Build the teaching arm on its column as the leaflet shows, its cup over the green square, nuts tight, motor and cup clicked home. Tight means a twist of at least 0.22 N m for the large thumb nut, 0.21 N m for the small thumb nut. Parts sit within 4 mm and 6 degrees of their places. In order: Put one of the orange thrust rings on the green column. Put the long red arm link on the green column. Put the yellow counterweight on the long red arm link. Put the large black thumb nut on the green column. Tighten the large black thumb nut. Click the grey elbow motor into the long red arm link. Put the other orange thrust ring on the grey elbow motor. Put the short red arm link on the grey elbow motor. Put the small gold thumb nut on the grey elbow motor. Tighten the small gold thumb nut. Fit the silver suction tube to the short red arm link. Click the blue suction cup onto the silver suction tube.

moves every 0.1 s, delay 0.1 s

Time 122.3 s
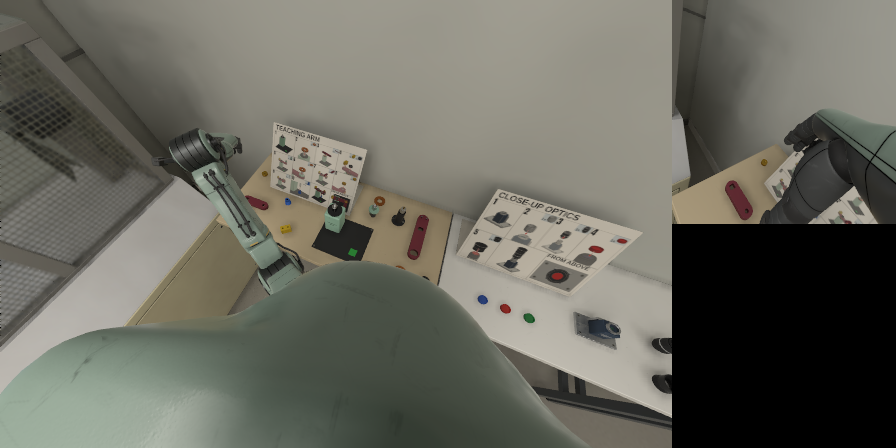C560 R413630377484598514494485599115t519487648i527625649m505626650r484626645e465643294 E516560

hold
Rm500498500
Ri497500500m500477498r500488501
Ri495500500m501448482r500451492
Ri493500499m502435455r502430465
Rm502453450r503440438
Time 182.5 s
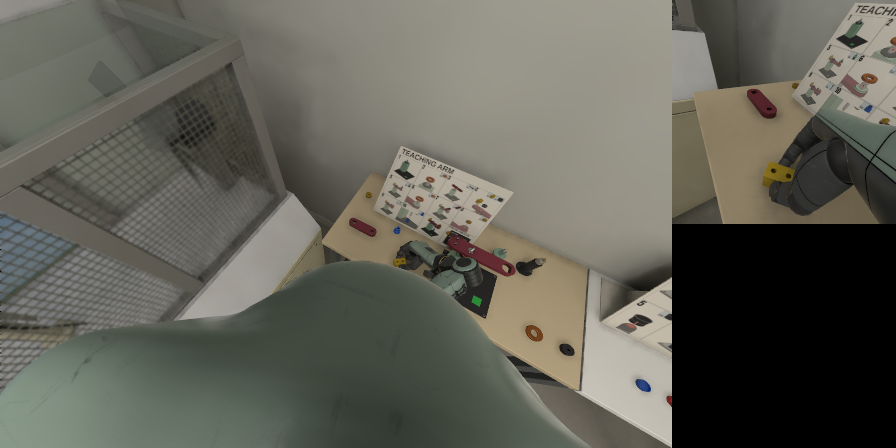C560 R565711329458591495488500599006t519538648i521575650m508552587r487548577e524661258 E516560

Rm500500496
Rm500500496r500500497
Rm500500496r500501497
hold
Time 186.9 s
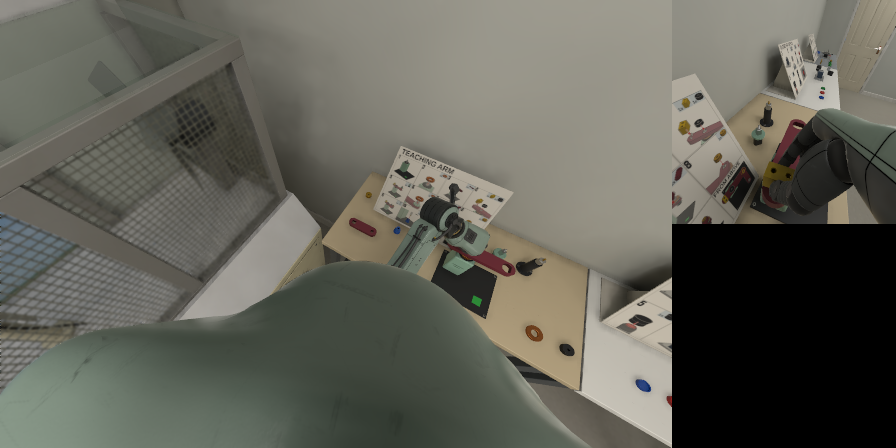C560 R605668334522591536585500448007t519539648i521575650m508554576r487551567e519660267 E516560

hold
R500500500501503501500t505528489i500471488
R500500500501506501500
R499499500500504501500
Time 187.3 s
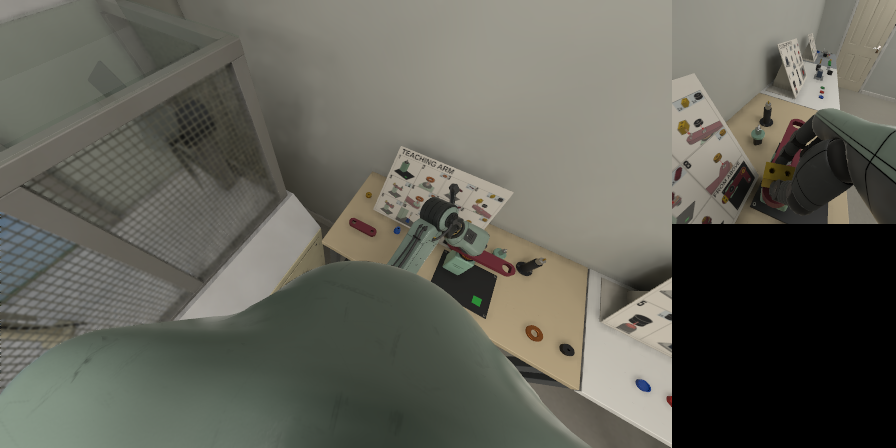C560 R605668334522591536585501447006t519539648i525575650m508554576r487551567e519660267 E516560

hold
hold
hold
R500501500
R500503500
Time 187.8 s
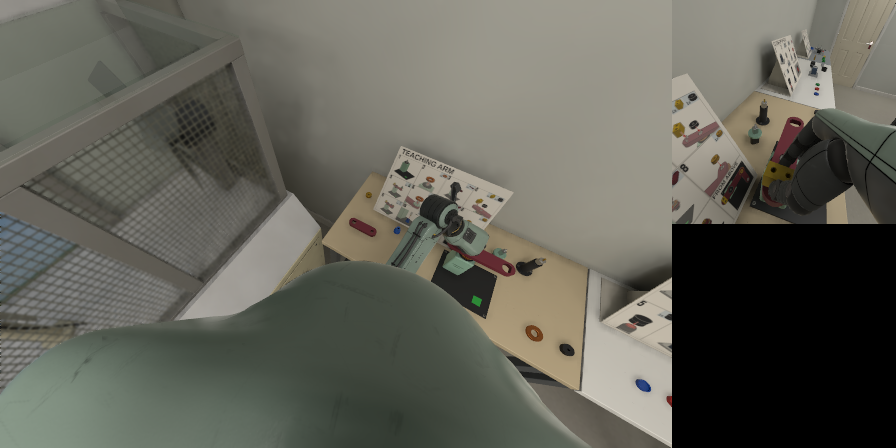C560 R605668334522591535583502444007t520539648i521575650m508554576r487551567e520660268 E516560

R500504500
R500503500
R500503499
R500504499
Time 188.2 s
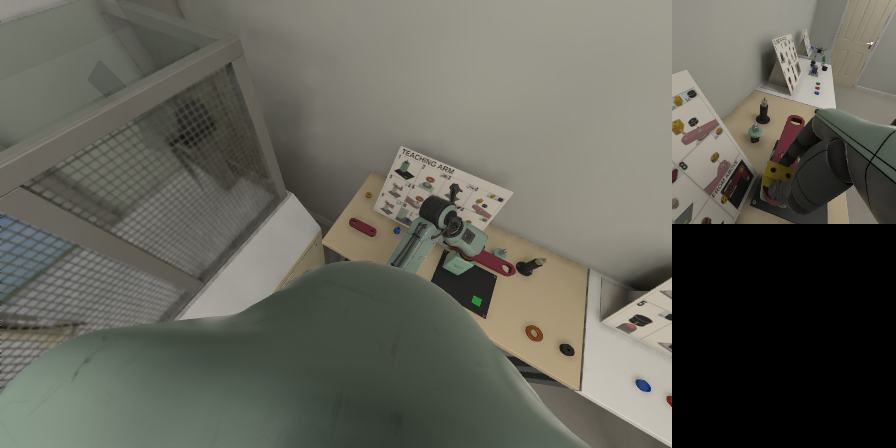C560 R605670334522591535583502444007t520539648i521575650m508554576r487551567e519660267 E516560

R500504500
R500505500
R500498500
hold
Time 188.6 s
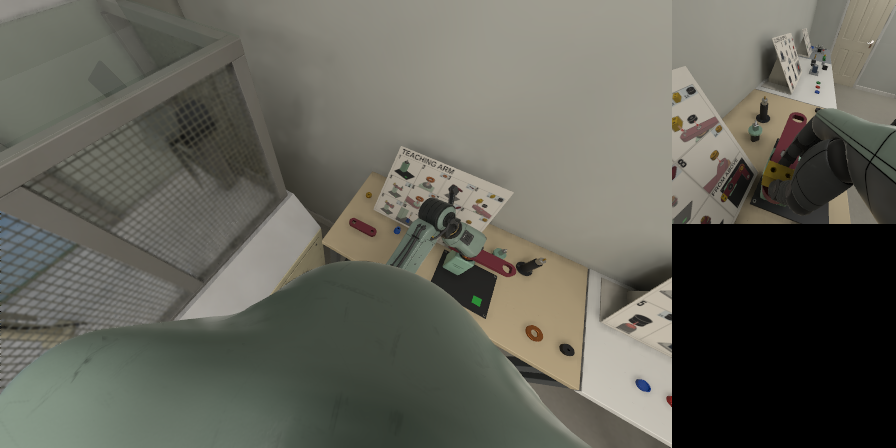C560 R605672334522591535583502444007t521539648i521575650m508554576r487551567e519660267 E516560

hold
hold
hold
hold
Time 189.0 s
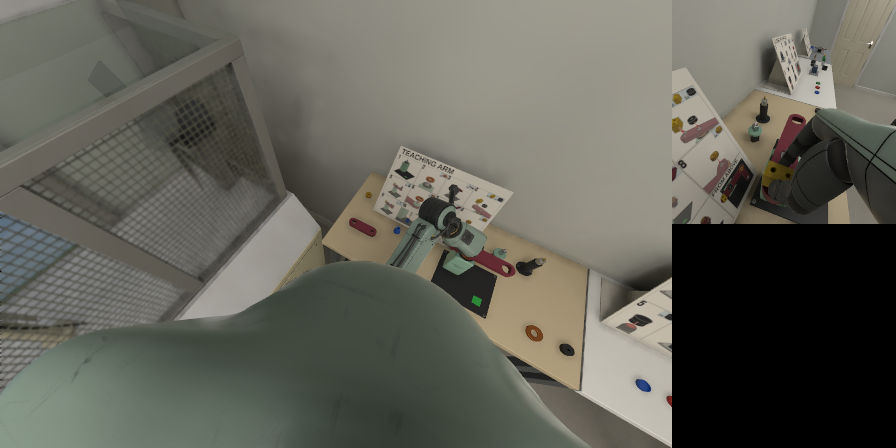C560 R605671334522591535583502444007t521539648i521575650m508554576r487551567e519660267 E516560

R500500500
R500501500
R500503499
R500504499
R499503500
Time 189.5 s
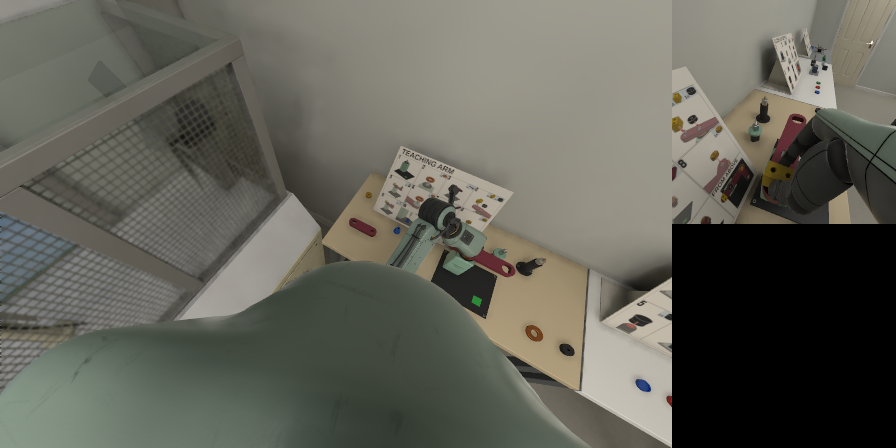C560 R605671334522591535583502444007t521539648i521575650m508554576r487551567e519660267 E516560

R499503500
R500503499
hold
hold
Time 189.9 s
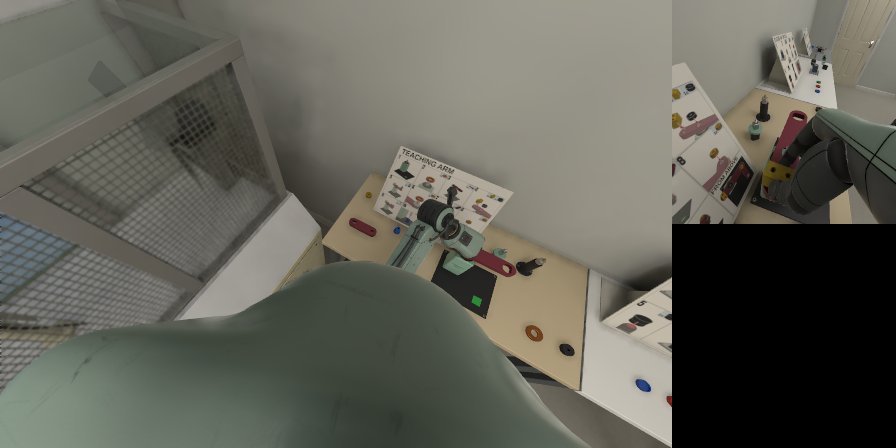C560 R605673334522591535583502444007t521539648i521575650m508554576r487551567e518661266 E516560

hold
hold
R500501499500499500500
hold
hold
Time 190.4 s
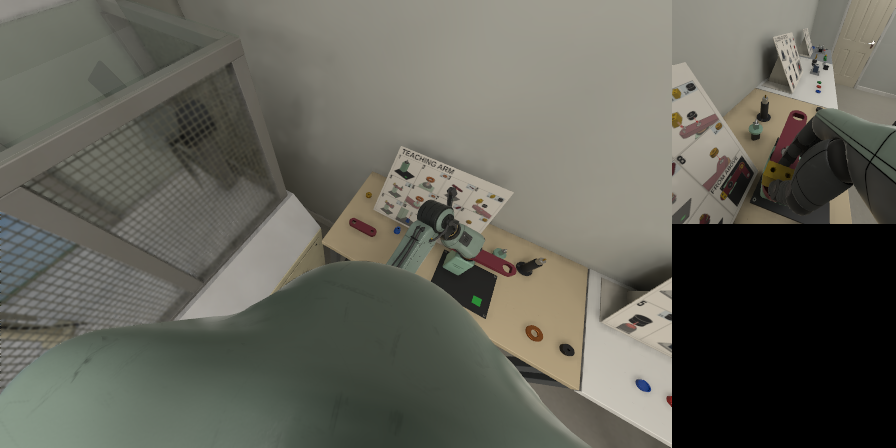C560 R605673334522591536583502444007t521539648i521575650m508554576r487551567e518661266 E516560

hold
R500499500
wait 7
R500500500t502520493i503479493
Rt501506498i501494498
Rt500499500i500501500
